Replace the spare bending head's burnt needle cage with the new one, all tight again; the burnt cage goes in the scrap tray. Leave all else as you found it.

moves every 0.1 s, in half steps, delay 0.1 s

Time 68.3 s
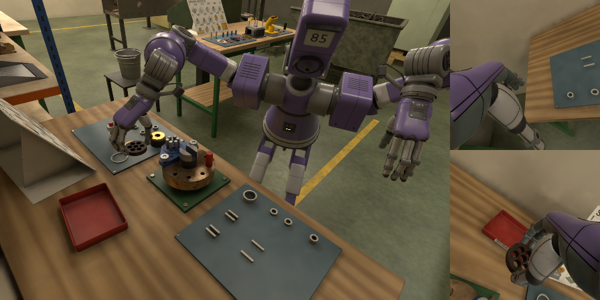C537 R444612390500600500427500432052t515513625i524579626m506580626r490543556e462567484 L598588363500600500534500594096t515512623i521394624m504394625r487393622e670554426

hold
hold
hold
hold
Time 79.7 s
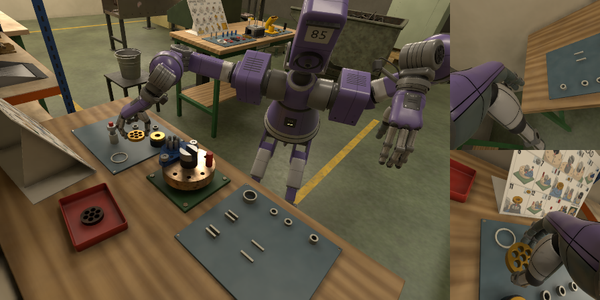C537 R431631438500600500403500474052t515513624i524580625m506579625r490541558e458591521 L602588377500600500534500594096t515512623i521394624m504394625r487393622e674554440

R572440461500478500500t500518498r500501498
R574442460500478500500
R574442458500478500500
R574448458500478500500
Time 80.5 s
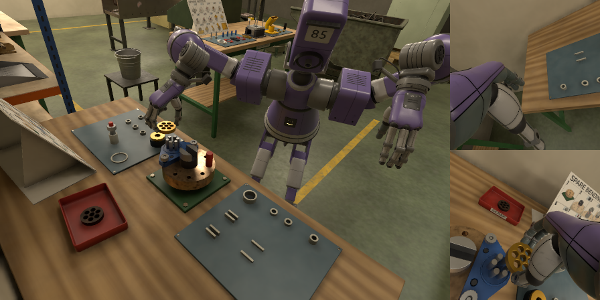C537 R462611421500600501417500444052t515513624i524579625m506579625r490542556e463572509 L602588377500600500534500594096t515512623i521394624m504394625r487393622e674553440

R517526490498486498500
R504518499500494498500
R500506500500498500500
hold
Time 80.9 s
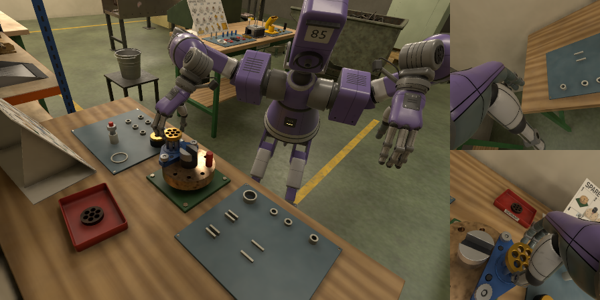C537 R466615419500600501423500436052t515513624i524579625m506579625r490542556e463573508 L602588377500600500534500594096t515512623i521394624m504394625r487393622e674553440

hold
R500504502
R497510504
R498514502
R500514502
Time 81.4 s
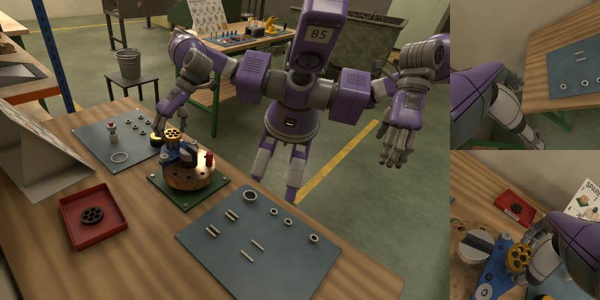C537 R465617420500600500423500436052t515513624i524579625m506579625r490542556e462573508 L602588377500600500534500594096t515512623i521394624m504394625r487393622e674553440

R500512500
R500510500
R500506500
hold
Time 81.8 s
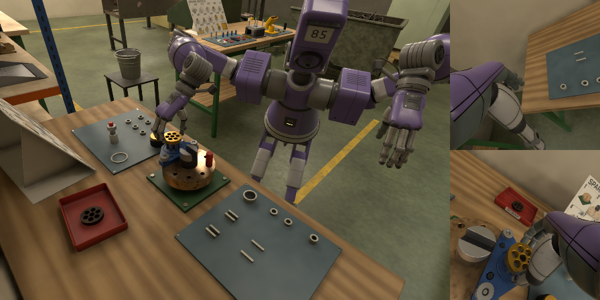C537 R465619420500600500423500436052t515513624i524579625m506579625r490542556e462574508 L602588377500600500534500594096t515512623i521394624m504394625r487393622e674553440

hold
R500512500
R500524500
R500528502
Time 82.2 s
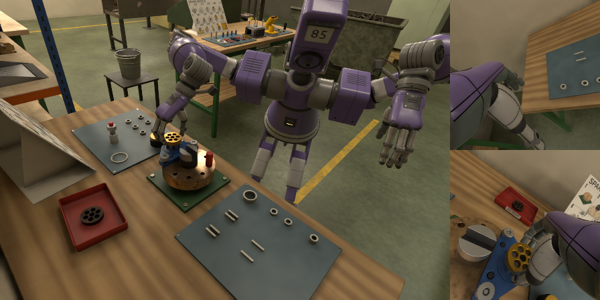C537 R465621420500600500423500436052t515513624i524579625m506579625r490542556e462575508 L602588377500600500534500594096t515512623i521394624m504394625r487393622e674553440

R500526500
R502520500e496512499
R500516500e496512499
hold
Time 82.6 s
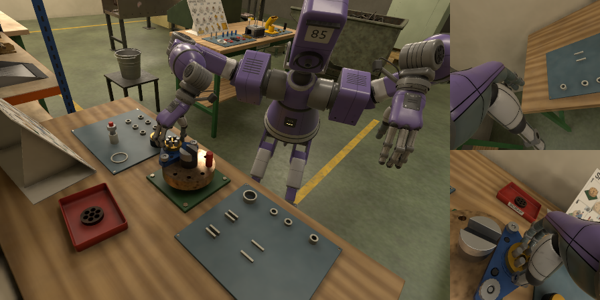C537 R465626420500600500423500436052t515513624i524579625m506579625r490542556e461577508 L602588377500600500534500594096t515512623i521394624m504394625r487393622e674553440

hold
hold
R500502500t501514498i500494500m500493499r500501500
Rt500505500i500498500m500498500r500501500
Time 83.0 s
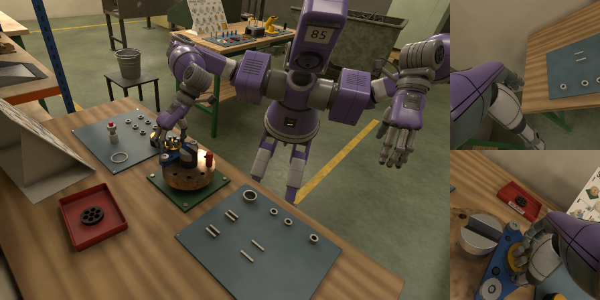C537 R465627420500600500423500436052t515513624i524579625m506579625r490542556e461578508 L602588377500600500534500594096t515512623i521394624m504394625r487393622e674554440

Rt500499500i500501500m500501500r500499500
R500500500r500499500
R500484502i500501500m500501500
R495468509t500499500i500502500m500502500
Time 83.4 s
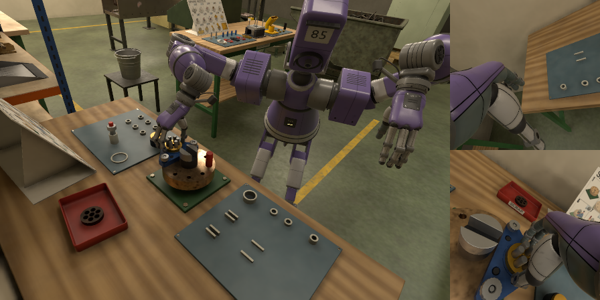C537 R465627420500600500423500436055t515510624i524581625m506580625r490542556e461578508 L602588377500600500534500594096t515512623i521394624m504394625r487393622e674554440

R479468535500502500500t500496500i500505500m500505500r500500501
R461482565t500494500i500507500m500507500r500499505
R448498584m500506500r500498506
R446512587500502500500r500498506
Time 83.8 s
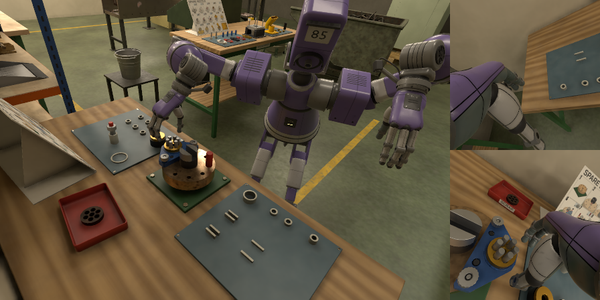C537 R460622429500600500422500437065t515506624i524587625m506586625r490541559e460582516 L602588377500600500534500594096t515512623i521394624m504394625r487393622e674554440

R448524586r500499505
R450534584r500500504
R458548573502502500500
R466556554e523590539
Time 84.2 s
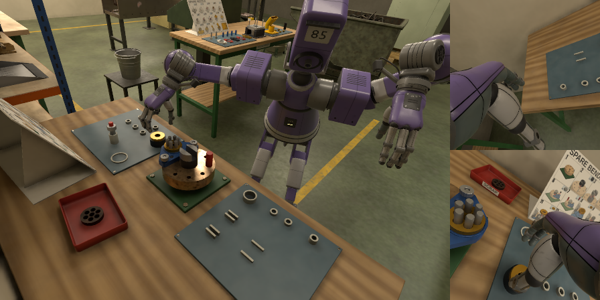C537 R449627447500600499422499438068t515505624i524588625m506588625r490540565e460606531 L602588377500600500534500594096t515512623i521394624m504394625r487393622e674554440

R480554532
R490540515
R497522506
hold
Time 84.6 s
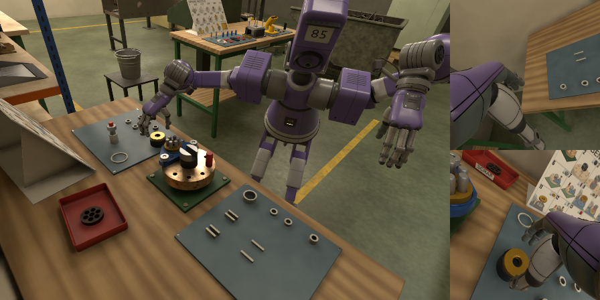C537 R445637453500600500421500438068t515505624i524588625m506588625r490540566e464620537 L602588377500600500534500594096t515512623i521394624m504394625r487393622e674553440

hold
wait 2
R500506498
R500512498
R500520500
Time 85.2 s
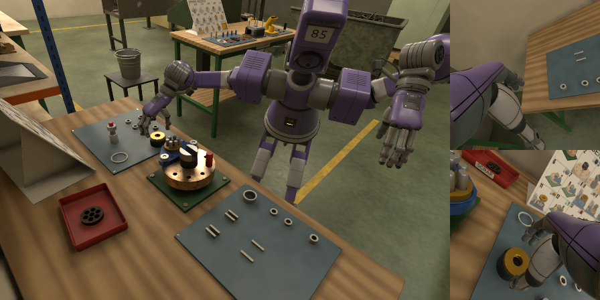C537 R445638453500600500421500438068t515505624i524588625m506588625r490540566e464621537 L602588377500600500534500594096t515512623i521394624m504394625r487393622e674553440

R500524500
R500526500
R500528500
R500526500
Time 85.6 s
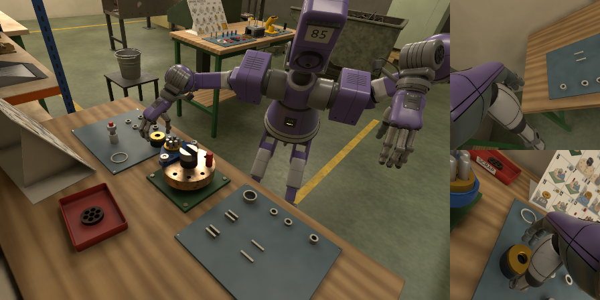C537 R445642453500600500421500438068t515505624i524588625m506588625r490540566e465623538 L602588377500600500534500594096t515512623i521394624m504394625r487393622e674553440

R500524500t500503500i500496500m500497500
R500516500t500505500i500494500m500495500
Rt500505500i500494500
R500502500t500505500i500495500m500495500
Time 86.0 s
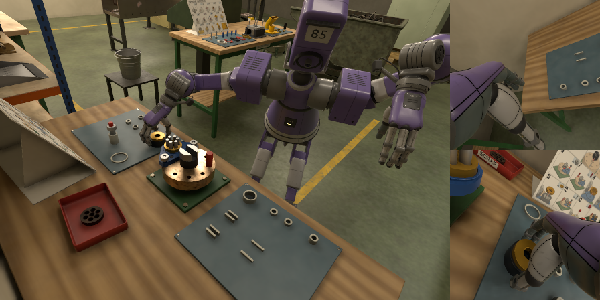C537 R445647453500600500421500438063t515507624i524585625m506586625r490540566e466625539 L602588377500600500534500594096t515512623i521394624m504394625r487393622e674553440

Rt500504500i500495500m500495500
Rt500499500i499500500m500495500
Rt500504500i500498500m500499500
Rt501513499i499494500m500495499r500501498
Rt501522497i499490499m500492498r500500497
Rt501522497i499489499m500490498r500500497
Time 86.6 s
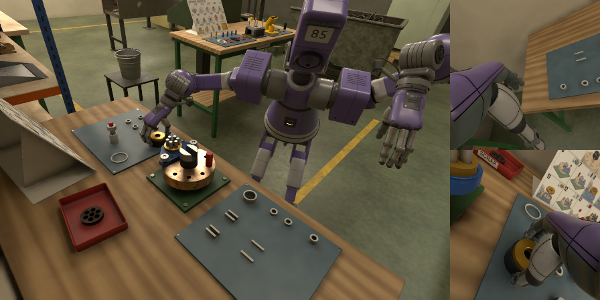C537 R445647453500600500421500438055t515511624i524581625m506581625r490541564e466626539 L602588377500600500534500594096t515512623i521394624m504394625r487393622e674553440

Rt502523497i499487499m500488498r500500497
R500496500r500500497
R500480498r500500497
R503456496r500500497
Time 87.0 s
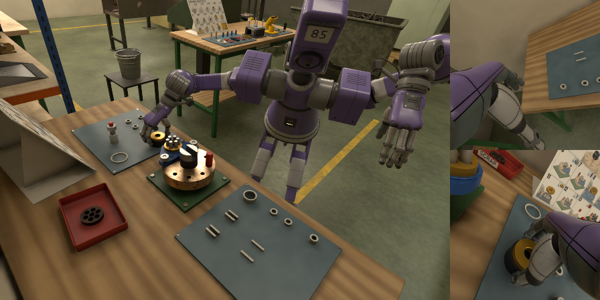C537 R445647453500600500421500438053t515512624i524580626m506581625r490540560e466626539 L602588377500600500534500594096t515512623i521394624m504394625r487393622e674553440

R508426487
R515406476500498500500t501523496i499488498r500501498
R524400459
R532406446
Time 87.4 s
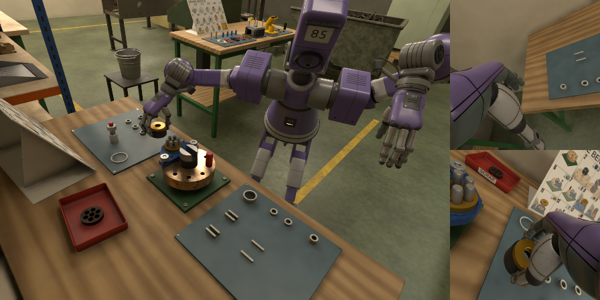C537 R447632449500600500422500438053t515512624i524580626m506580625r490541558e462617535 L602588377500600500534500594096t515512623i521394624m504394625r487393622e674553440

R539418437500498500500r500501499
R544426429e498378441
R546434426e509386437
R551442420500498500500r499501499
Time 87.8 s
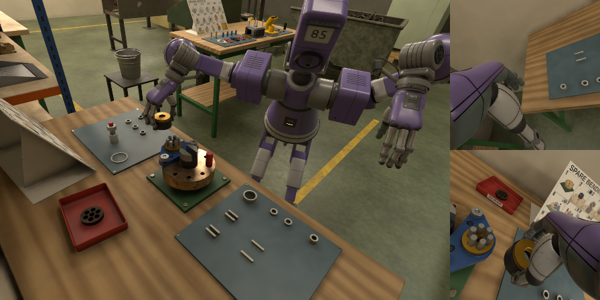C537 R456615435500600500422500437053t515512624i524580625m506580625r490542556e459591524 L602588377500600500534500594096t515512623i521394624m504394625r487393622e674553440

R546466426498498500500
R541494433498498500500
R524520459
R508528483500498500500
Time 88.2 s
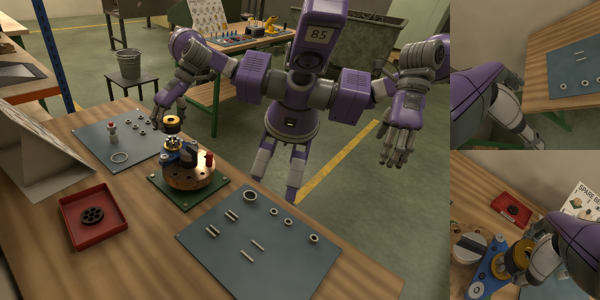C537 R465611420500600500423500436053t515512624i524580625m506580625r489543556e463572510 L602588377500600500534500594096t515512623i521394624m504394625r487393622e674553440

R500520500
hold
R500498502498500500500
hold
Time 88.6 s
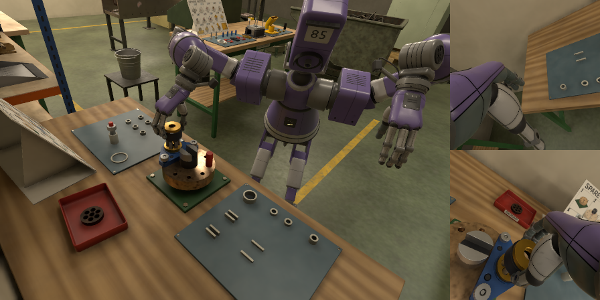C537 R466614420500600500423500436053t515512624i524580625m506580625r489543556e463572508 L602588377500600500534500594096t515512623i521394624m504394625r487393622e674553440

R500498500
R500504500
R500510502
R500518502
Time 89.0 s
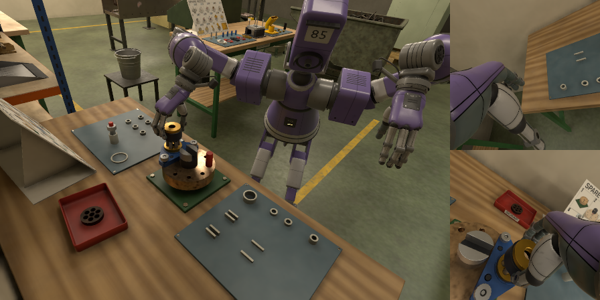C537 R466615420500600500423500436053t515512624i524580625m506580625r489543556e463573508 L602588377500600500534500594096t515512623i521394624m504394625r487393622e674553440

R500524500
R500524500
R500520500
R500516500
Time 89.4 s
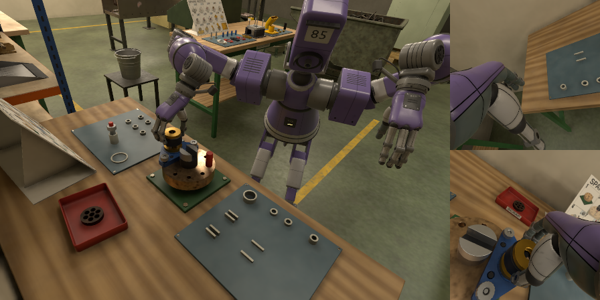C537 R465620420500600500423500436053t515512624i524580625m506580625r489543556e462574508 L602588377500600500534500594096t515512623i521394624m504394625r487393622e674553440

R502514502
hold
R500502500
Rt503523496
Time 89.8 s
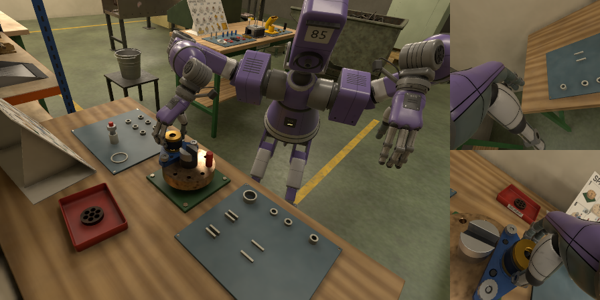C537 R466623420500600500423500436053t515512624i524580625m506580625r489543556e462576509 L602588377500600500534500594096t515512623i521394624m504394625r487393622e674553440

hold
hold
hold
R500500500t501518498i499491499m500492498
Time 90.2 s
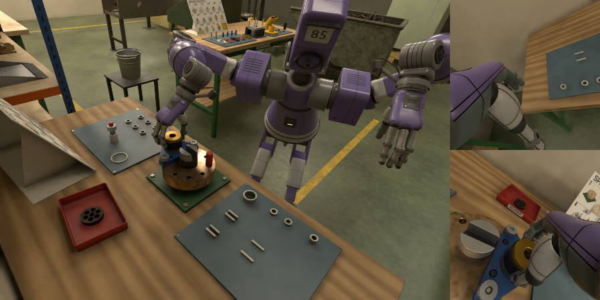C537 R465623420500600500423500436053t516512624i524580625m506580625r489543556e462575508 L602588377500600500534500594096t515512623i521394624m504394625r487393622e674553440

Rt500506500i499497500m500497500
Rt500499500i500501500m500501500
R502496502t500499500i500501500m500501500
R502480502t500499500i500502500m500502500
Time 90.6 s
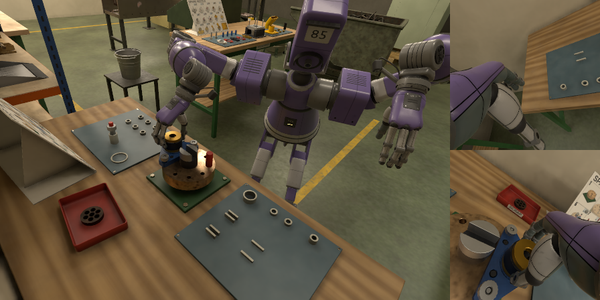C537 R465623420500600500423500436056t516510625i524581626m506582626r489543556e462576508 L602588377500600500534500594096t515512623i521394624m504394625r487393622e674553440

R500458500t500498500i500502500m500502500
R500428500t500495500i500505500m500505500r500499502
R498410502t499503500i499497500m500497500r501497510e512474500
R487406506500496500500t499510500i499494500m500495500
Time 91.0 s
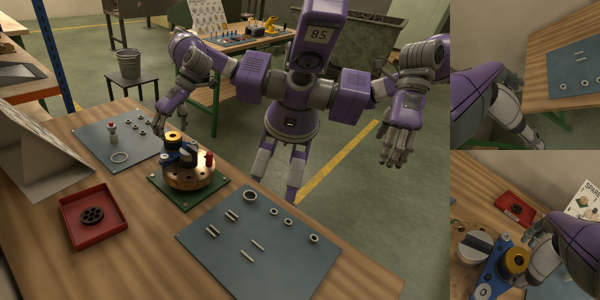C537 R465612420500600500423500436063t516507625i524585626m506585626r489542557e463572509 L602588377500600500534500594096t515512623i521394624m504394625r487393622e674553440

R470422516500494500500t499512500i500490500m500490500
R439458530500490500500t500504500i500495500m500495500
R416496541500488500500t500503500i500496500m500495500r500500501
R403518547500486500500t500506499i500496499m500496499r500501500
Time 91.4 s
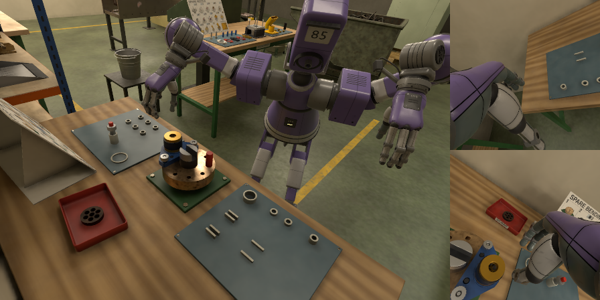C537 R457599424500600500427500431044t515517625i524576626m506576626r490540566e464571512 L602588377500600500534500594096t515512623i521394624m504394625r487393622e674554440

R405524548500488500500t500501500i500499500m500498500r500500501
R407526548500488502500t500501500
R405528548502488502500t500499500i500501500
R405532548502488500500
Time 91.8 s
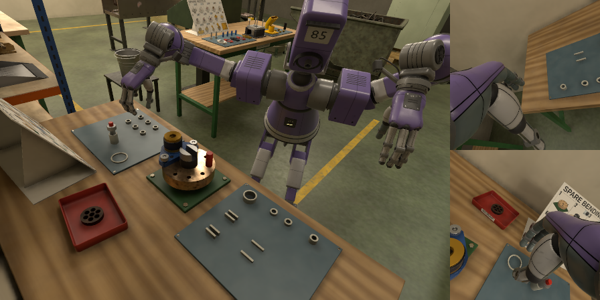C537 R436604434500600499434500425040t515520625i524575626m506574626r490540566e460584521 L602588377500600500534500594096t515512623i521394624m504394625r487393622e674554440

R407534548500488500500
R411540544500488502500
R413544543500486502500
R422554540500486502500
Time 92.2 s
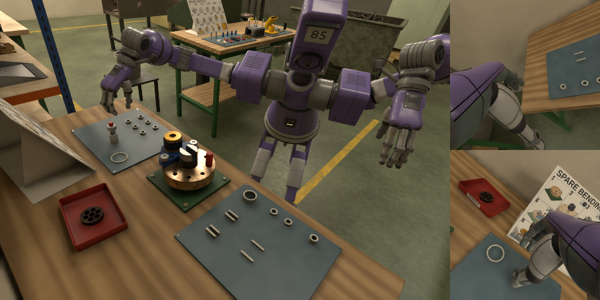C537 R417612444501600500441500419040t515520624i524574625m506574626r490540567e459593526 L602588377500600500534500594096t515512623i521394624m504394625r487393622e674554440

R435560534500488502500
R459552521502492500500
R481540509502494500500
R496520501
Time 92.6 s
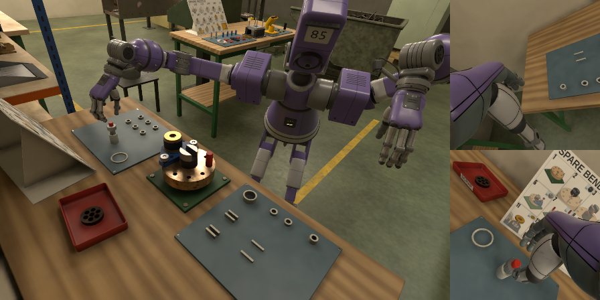C537 R405623450501600500448501415040t515520624i524574625m506574626r490540567e459598527 L602588377500600500534500594096t515512623i521394624m504394625r487393622e674554440

hold
R500500500
hold
hold
R500506500
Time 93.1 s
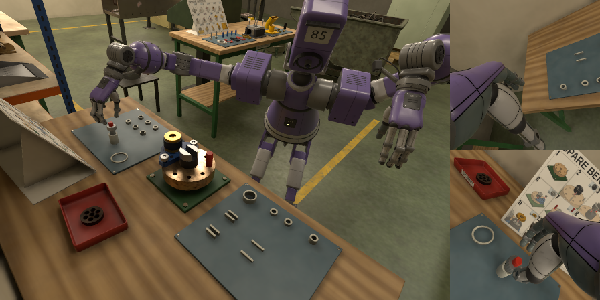C537 R405625450500600500449500414040t515520624i524574625m506574626r490540567e459599527 L602588377500600500534500594096t515512623i521394624m504394625r487393622e674554440

R500514502
R500524502
R500530500
R500532500
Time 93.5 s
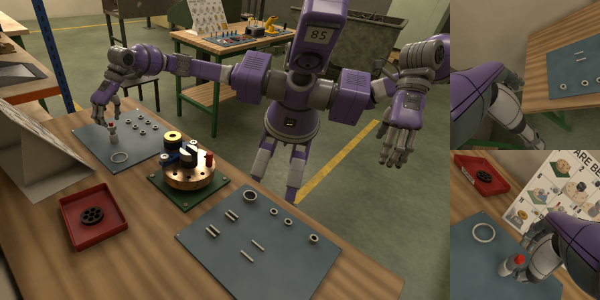C537 R405629451500600500449500414040t515520624i524574625m506574626r490540567e459601528 L602588377500600500534500594096t515512623i521394624m504394625r487393622e674554440

R500528500t500503500i500498500m500497500
R500518500t500505500i500496500m500494500
R500508500i500496500
Rt500504500i500496500m500494500
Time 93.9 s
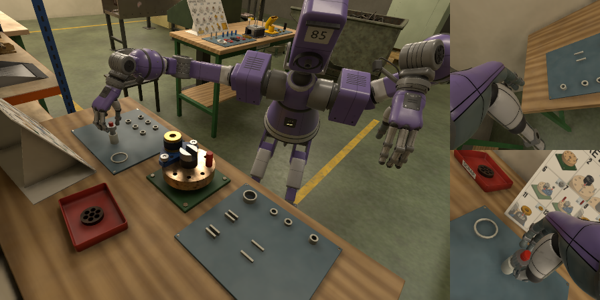C537 R405634450500600500449500414033t515523624i524572625m506570626r490540567e459603529 L602588377500600500534500594096t515512623i521394624m504394625r487393622e674554440

Rt500504500i500496500m500494500
Rt500504500i500496500m500497499
Rt500499500i500496500m500500499
Ri500495500
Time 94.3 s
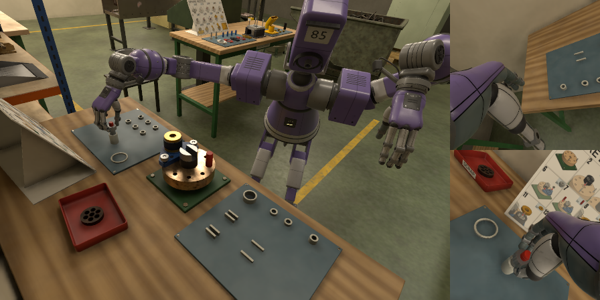C537 R405634450500600500449500414027t515525625i524567625m506567626r490540567e459603529 L602588377500600500534500594096t515512623i521394624m504394625r487393622e674554440

Rt500508498i499498499m500495498r500500499
Rt501517496i499495498m500491497r500500497
Rm500492498
R500496500r500500497
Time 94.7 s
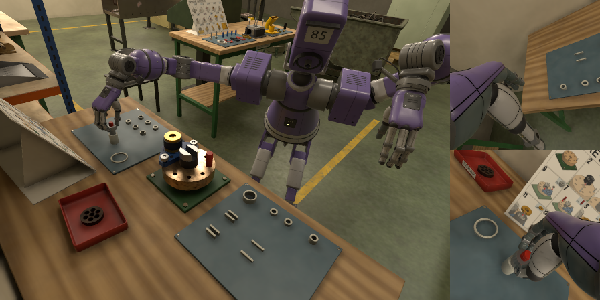C537 R405634450500600500449500414025t515526624i524566625m506566625r490540565e459603529 L602588377500600500534500594096t515512623i521394624m504394625r487393622e674554440

R500478500i499494499m500492498r500500497
R500454500r500500497
R500424500t501515496m500491496r500500497
R506406497500498500500t502517495i499493498m500490496r500500497
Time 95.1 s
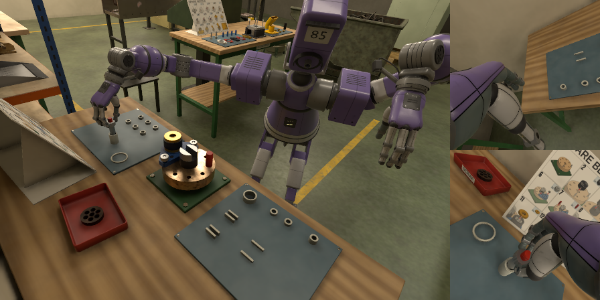C537 R405628451500600500449500414025t515526624i524566625m506566626r490540561e459601528 L602588377500600500534500594096t515512623i521394624m504394625r487393622e674554440

R535408483500486502500t502519495i499492498m499489496
R565426466500474500500t502520494i499491497r500501497
R585446457500468500500t501520494
R593454454500468500500e501482490
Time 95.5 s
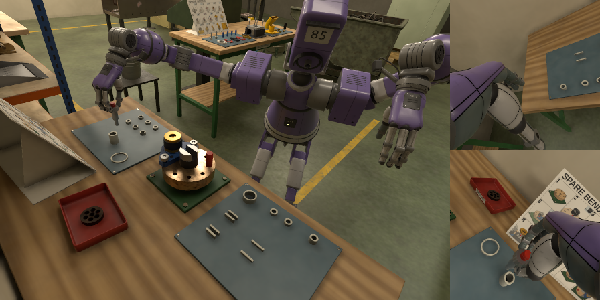C537 R414610446500600500459500409024t516527624i524566625m505565625r490541557e459592525 L602588377500600500534500594096t515512623i521394624m504394625r487393622e674554440

R597462453500470500500r500501499
R597468453500472498500
R598468451500472498500
R596468450500470498500i499492498r499501499
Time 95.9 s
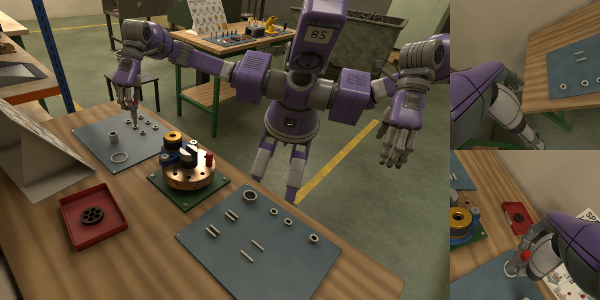C537 R434603436500600500480500402024t515527624i524566625m505566625r490542556e459588523 L602588377500600500534500594096t515512623i521394624m504394625r487393622e674554440

R598472451498470498500
R597476453498470498500
R595482452498468500500
R587490455500468500500
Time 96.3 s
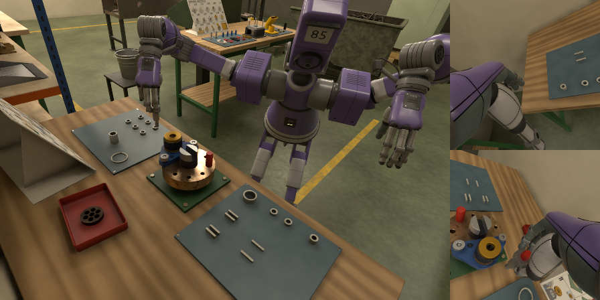C537 R454597426500600500502500400024t515527624i524566625m505566626r489543555e461580517 L602588377500600500534500594096t515512623i521394624m504394625r487393622e674554440

R561504468500476498500
R535514483500484498500
R513512494498492500500
R504504499
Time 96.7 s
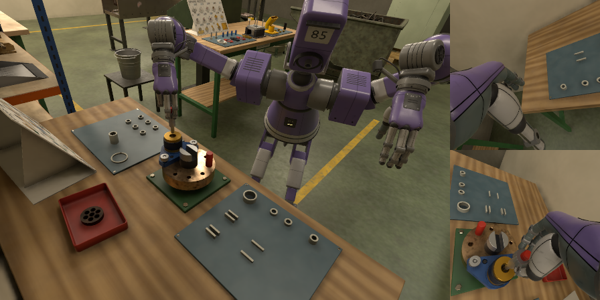C537 R466598420500600501518501402024t515527624i524566625m505566626r489543555e462575512 L602588377500600500534500594096t515512623i521394624m504394625r487393622e674554440

hold
hold
R500510500500500502500
R500522500499500504500
